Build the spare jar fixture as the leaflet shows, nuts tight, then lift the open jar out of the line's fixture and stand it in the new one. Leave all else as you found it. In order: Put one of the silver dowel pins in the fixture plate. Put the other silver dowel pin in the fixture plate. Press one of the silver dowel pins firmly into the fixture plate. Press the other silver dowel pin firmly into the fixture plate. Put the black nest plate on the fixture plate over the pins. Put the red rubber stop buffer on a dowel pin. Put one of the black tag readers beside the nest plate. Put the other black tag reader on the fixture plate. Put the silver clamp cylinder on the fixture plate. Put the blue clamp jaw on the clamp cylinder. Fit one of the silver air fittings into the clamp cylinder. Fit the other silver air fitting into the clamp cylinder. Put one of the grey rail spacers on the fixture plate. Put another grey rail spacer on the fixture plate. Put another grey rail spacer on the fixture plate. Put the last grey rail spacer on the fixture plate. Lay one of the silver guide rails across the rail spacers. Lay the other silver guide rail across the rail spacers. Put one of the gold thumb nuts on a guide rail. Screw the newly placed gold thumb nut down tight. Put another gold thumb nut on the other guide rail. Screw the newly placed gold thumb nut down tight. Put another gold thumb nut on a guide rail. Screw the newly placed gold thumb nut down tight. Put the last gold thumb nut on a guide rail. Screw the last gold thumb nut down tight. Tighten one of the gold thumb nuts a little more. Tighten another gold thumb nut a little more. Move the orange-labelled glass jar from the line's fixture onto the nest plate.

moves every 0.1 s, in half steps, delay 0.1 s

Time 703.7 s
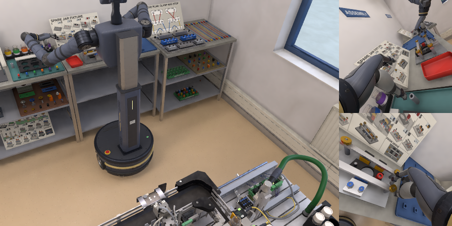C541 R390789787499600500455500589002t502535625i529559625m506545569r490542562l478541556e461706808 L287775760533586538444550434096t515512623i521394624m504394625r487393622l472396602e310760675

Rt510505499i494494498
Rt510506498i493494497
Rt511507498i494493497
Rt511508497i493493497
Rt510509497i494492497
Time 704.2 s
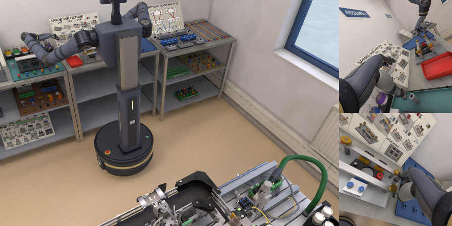C541 R390789787499600500455500589009t510530625i520564626m506545569r490542562l478541556e461706808 L287775760533586538444550434096t515512623i521394624m504394625r487393622l472396602e310760675

Rt509510497
Rt505500500i498501500
Rt502497500i499503501
Rt502496499i500505500
Rt498497500i502504500
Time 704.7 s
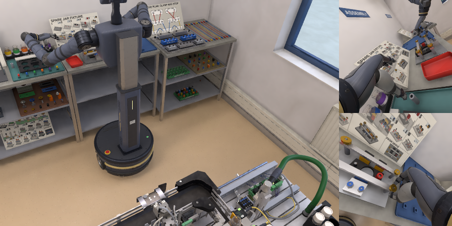C541 R390789787499600500455500589014t516527625i515567626m507545569r490542562l478541556e461706808 L287775760533586538444550434096t515512623i521394624m504394625r487393622l472396602e310760675

Rt491499500i508501500
Rt485503500i514496500
Rt484507500i514493500
Rt491508499i509492499
Rt500510500i501491499
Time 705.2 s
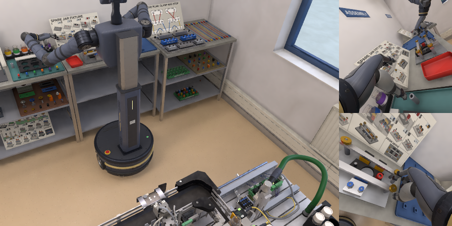C541 R390789787499600500455500589009t499530625i531563626m506545569r490542562l478541556e461706808 L287775760533586538444550434096t515512623i521394624m504394625r487393622l472396602e310760675

Rt507511499i495490498
Rt508510499i493490497
Rt509506500i495493498
Rt509505500i495494498
Rt510505499i495494498
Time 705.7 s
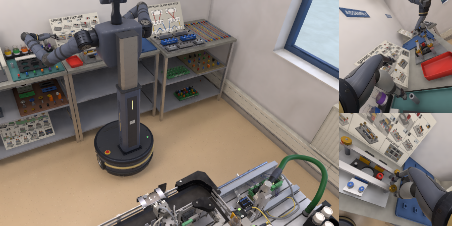C541 R390789787499600500455500589003t503534625i528560626m506545569r490542562l478541556e461706808 L287775760533586538444550434096t515512623i521394624m504394625r487393622l472396602e310760675

Rt511506498i494494497
Rt511506498i494494497
Rt511507497i493493497
Rt511509497i494492497
Ri495491497
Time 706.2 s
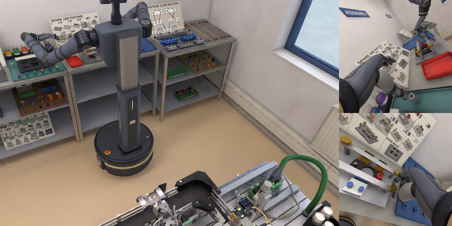C541 R390789787499600500455500589010t512530625i518564625m506545569r490542562l478541556e461706808 L287775760533586538444550434096t515512623i521394624m504394625r487393622l472396602e310760675

Rt507511497i498491498
Rt503498500i498502500
Rt502496500i499505500
Rt500495500
Rt494498500i505503500
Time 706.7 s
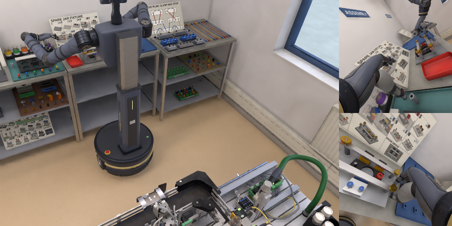C541 R390789787499600500455500589015t517526625i515568625m507545569r490542562l478541556e461706808 L287775760533586538444550434096t515512623i521394624m504394625r487393622l472396602e310760675

Rt487502500i512498500
Rt483506500i515494500
Rt488508500i512492500
Rt496509499i504492499
Rt504511499i497490498
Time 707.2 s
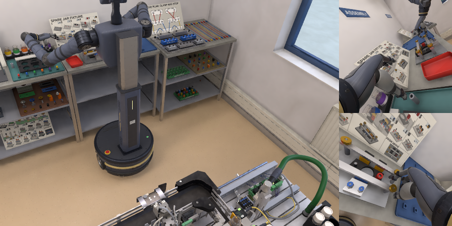C541 R390789787499600500455500589006t499532625i531562625m506545569r490542562l478541556e461706808 L287775760533586538444550434096t515512623i521394624m504394625r487393622l472396602e310760675

Rt508511499i494489498
Rt509506500i495493498
hold
Rt510505499i495494497
Rt510505498i494494497
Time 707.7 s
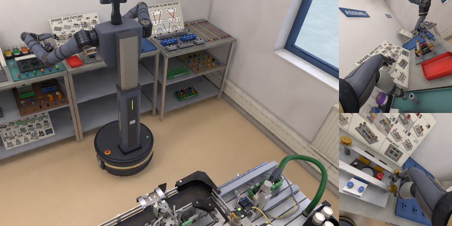C541 R390789787499600500455500589003t503534625i528560625m506545569r490542562l478541556e461706808 L287775760533586538444550434096t515512623i521394624m504394625r487393622l472396602e310760675

Rt511506498i493494497
Rt511507498i493493498
Rt511508498i493492498
Rt511509497
Ri497491497
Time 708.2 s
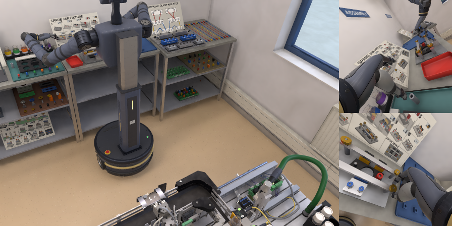C541 R390789787499600500455500589010t513530625i517565626m506545569r490542562l478541556e461706808 L287775760533586538444550434096t515512623i521394624m504394625r487393622l472396602e310760675

Rt504499500i498501500
Rt502497500i498504500
Rt502496500i499505500
Rt497497499i503504499
Rt490500500i510500500
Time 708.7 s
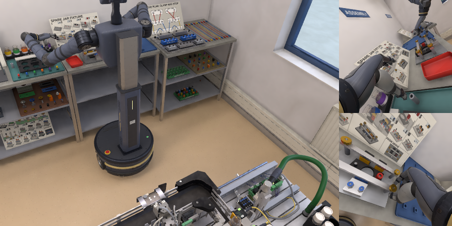C541 R390789787499600500455500589016t516526625i515569626m507545569r490542562l478541556e461706808 L287775760533586538444550434096t515512623i521394624m504394625r487393622l472396602e310760675

Rt484505500i514496500
Rt485508500i514493500
Rt492509499i507492499
Rt501510500i499491499
Rt507511499i494489498
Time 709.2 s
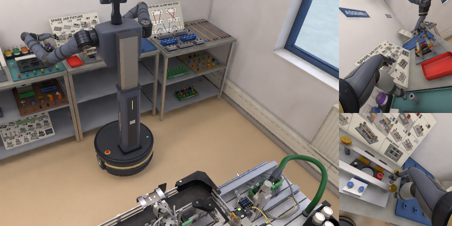C541 R390789787499600500455500589003t500534625i530560625m506545569r490542562l478541556e461706808 L287775760533586538444550434096t515512623i521394624m504394625r487393622l472396602e310760675

Rt510507500
hold
Rt509505499i495494497
Rt509505499i494494497
Rt510505498i493494497
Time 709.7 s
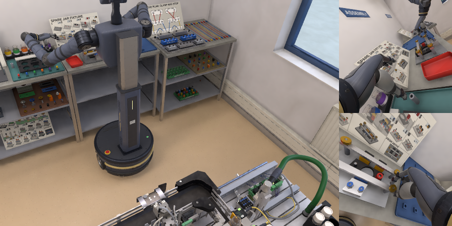C541 R390789787499600500455500589004t504534625i526561626m506545569r490542562l478541556e461706808 L287775760533586538444550434096t515512623i521394624m504394625r487393622l472396602e310760675

Rt511506498i493493497
Rt512507497i494493497
Rt511509497i494492497
Rt509510497
Rt505500500i497501500
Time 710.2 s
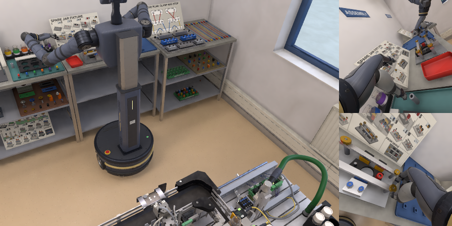C541 R390789787499600500455500589010t514529625i516564625m506545569r490542562l478541556e461706808 L287775760533586538444550434096t515512623i521394624m504394625r487393622l472396602e310760675

Rt503498500i499503500
Rt502496500i499505500
R500500500t499497500i500504500
Rt492498500i506502500
Rt486503500i513497500
